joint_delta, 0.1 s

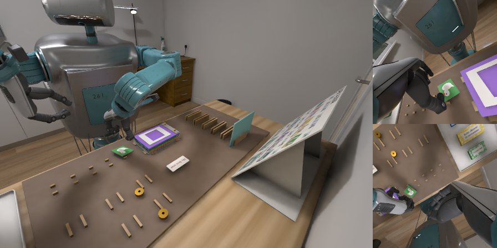R joints 108 69 -67 121 124 -97 136, 390 -204 1011, -24 83 -50, 9 -49 -87, 12, tips 15 33 124, 21 61 125, 4 60 126. L joints 108 -8 -95 58 132 -93 -98, 441 -87 881, 0 0 -100, 96 28 0, 35, tips 15 -12 111, 15 -81 112, 6 -43 74. Torso joints 175. Base. Camera 932 -276 1230, -59 62 -52, 71 70 4

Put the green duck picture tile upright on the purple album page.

R500500500500500500500499t500500500i500500500m500501500 L501489499489501492488499t499499500i500500500m500500500 B500500500
